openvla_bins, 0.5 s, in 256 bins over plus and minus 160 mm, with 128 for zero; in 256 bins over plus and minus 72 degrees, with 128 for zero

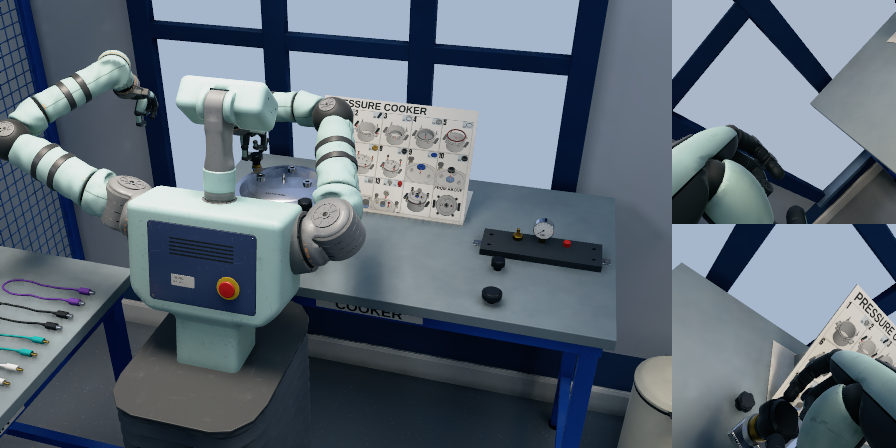R -206 -171 1999, 1 85 52, 66 -40 63, 18, tips 10 18 91, 15 60 92, 5 36 54. L -479 -258 1987, 1 85 52, -28 50 -82, 18, tips 14 -18 91, 14 -60 92, 5 -37 63. Base. Camera 1924, -1 -85 -52

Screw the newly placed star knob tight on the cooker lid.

128 128 128 128 144 138 10 129 128 127 128 128 128 128 129 127 128 128 128 128 128 128 55 128 128 128 128 128 128 128 128 128 128 128 128
